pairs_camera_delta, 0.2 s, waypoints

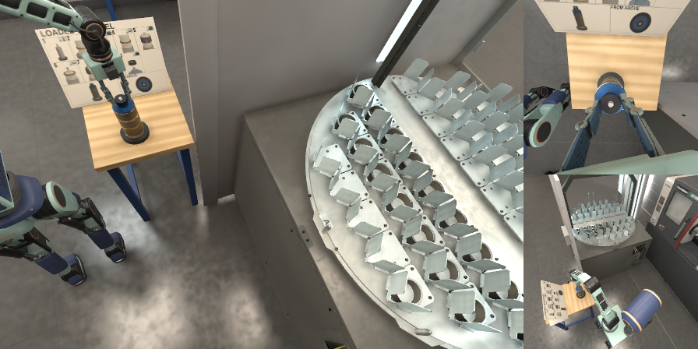R -503 -274 993, -15 45 88, 76 -52 39, 42. Base. Camera 1032, 14 -46 -88

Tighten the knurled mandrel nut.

position x=+1 y=-1 z=+0 rotation rx=-1.7 ry=+3.4 rz=+6.5 grip=-12 | base forward=+0 left=+0 turn_left=+0.0
